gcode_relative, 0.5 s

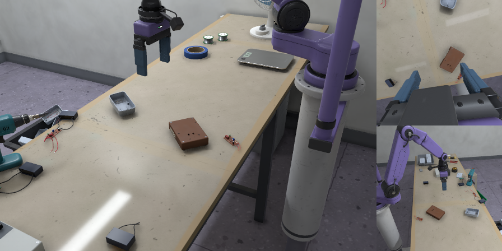R 441 120 251, 5 -1 -100, -6 -100 0, 94. Camera -83 890 634, 41 -74 -53, -88 -47 -2

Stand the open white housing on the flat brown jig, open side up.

G91 G1 X89.7 Y-40.6 Z-58.6 A-0.6 B-8.9 C-11.8 S94.0
